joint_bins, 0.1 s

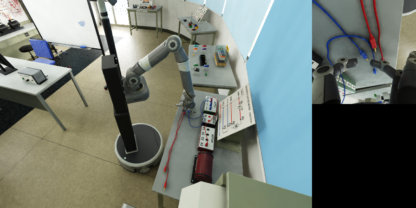R joints 10 45 -20 120 -95 -39 -28, 518 -146 33, 23 24 -94, -56 82 7, 31, tips 0 -28 158, 30 124 158, 0 26 160, -30 124 157. Torso joints 814. Base. Camera -4 -1007 1062, 16 70 -70, 97 -25 -3

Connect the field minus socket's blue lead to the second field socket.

130 131 130 127 131 129 124 53 128 128 128 128 128 128 128 128 128 128 128 128 128 128 128 128
